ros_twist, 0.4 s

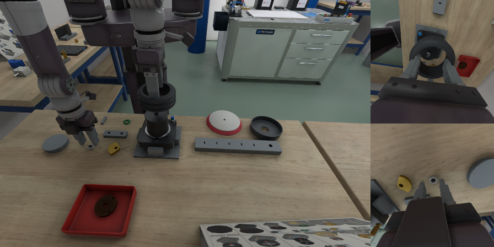R 371 -267 38, 0 1 -100, -35 -94 -1, 37. L 425 -19 238, 1 0 -100, 94 -34 1, 56. Base. Camera 851 -71 499, -69 23 -68, 30 95 2

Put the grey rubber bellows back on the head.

right_twist: {linear: {x: 0.000, y: 0.000, z: 0.000}, angular: {x: 0.00, y: 0.00, z: 0.00}}
right_gripper: {position: 0.037}
left_twist: {linear: {x: -0.031, y: -0.023, z: -0.085}, angular: {x: 0.00, y: 0.00, z: 0.00}}
left_gripper: {position: 0.064}
cmd_vel: {linear: {x: 0.000, y: 0.000}, angular: {z: 0.000}}
